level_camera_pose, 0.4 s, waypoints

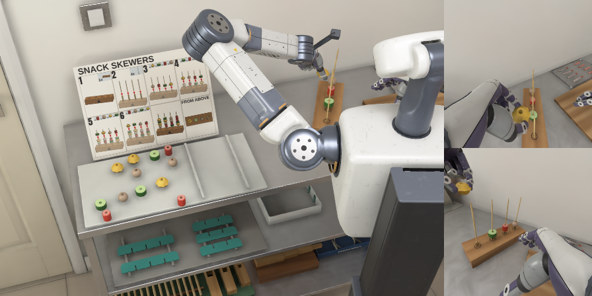R 497 1108 1365, -48 88 -2, -30 -14 94, 96, tips 15 -12 123, 21 106 124, 4 106 125, -13 107 122, -28 104 102. L 294 1014 1386, 49 87 8, 16 0 -99, 14, tips 15 -25 124, 15 -65 125, 6 -44 67, -10 -41 60, -21 -40 54. Base. Camera 1261, -1 69 72, 100 1 0
R624777591452588498470486594096t500500500i500500500m500500500r500500500l500500500 L573753596549587508516500401014t500500500i500500500m500500500r500500500l500500500 B500500500

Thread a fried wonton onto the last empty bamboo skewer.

L579754596549587508516500401000t500496499i500504499l501500501
